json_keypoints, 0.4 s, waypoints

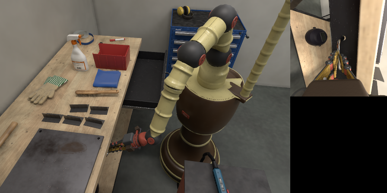R 692 -88 11, 60 -59 -54, 38 -38 84, 10. Camera 866 456 928, -43 -57 -70, -80 60 0
{"arm": {"points": [620.9, -16.9, 75.6, 686.7, -82.5, -1.9, 698.2, -93.9, 23.4]}}

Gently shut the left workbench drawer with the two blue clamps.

{"arm": {"points": [620.4, -17.3, 76.0, 682.4, -79.4, -9.6, 701.3, -98.1, 31.9]}}
